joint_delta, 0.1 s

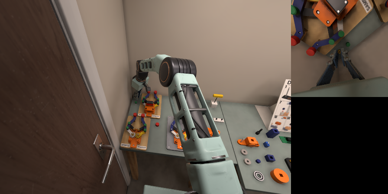R joints -15 70 15 57 -9 46 -34, 663 299 826, 10 18 -98, -86 50 0, 12. Torso joints 400. Base. Camera -1 146 1536, 68 10 -73, 14 -99 0

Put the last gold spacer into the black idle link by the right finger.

R501501501499499501496496 B500500500
